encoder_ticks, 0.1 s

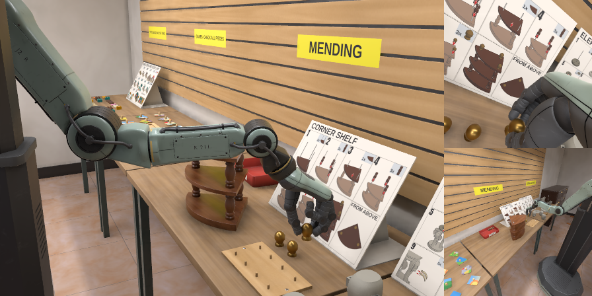R joints 98 28 66 3 -57 -6, 13 -684 102, 0 0 -100, -6 -100 0, 20, tips 19 37 149, 31 74 150, 8 77 150, -13 51 69. Torso joints 735. Base. Camera -854 -305 576, 94 -19 -29, -20 -98 0
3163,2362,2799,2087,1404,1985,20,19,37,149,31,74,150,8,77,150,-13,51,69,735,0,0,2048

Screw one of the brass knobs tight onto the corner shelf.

3164,2359,2852,2120,1350,1930,5,20,46,147,30,69,149,8,72,149,-13,51,68,735,0,0,2048
